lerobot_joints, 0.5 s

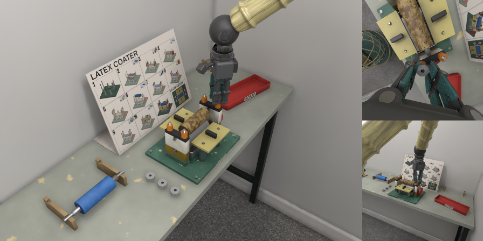R joints 157 39 -1 112 -49 -51 -15, 641 -467 178, 0 -2 -100, 53 -85 1, 24. Torso joints 605. Base. Camera 432 396 792, 29 -72 -63, -93 -37 0
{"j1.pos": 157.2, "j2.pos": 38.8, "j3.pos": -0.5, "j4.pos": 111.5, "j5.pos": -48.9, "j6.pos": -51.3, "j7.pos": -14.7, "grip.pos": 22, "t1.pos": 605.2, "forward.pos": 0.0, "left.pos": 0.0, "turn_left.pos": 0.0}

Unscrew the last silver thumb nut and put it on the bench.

{"j1.pos": 155.8, "j2.pos": 50.4, "j3.pos": 9.1, "j4.pos": 111.3, "j5.pos": -60.5, "j6.pos": -61.3, "j7.pos": -71.8, "grip.pos": 0, "t1.pos": 604.7, "forward.pos": 0.0, "left.pos": 0.0, "turn_left.pos": 0.0}
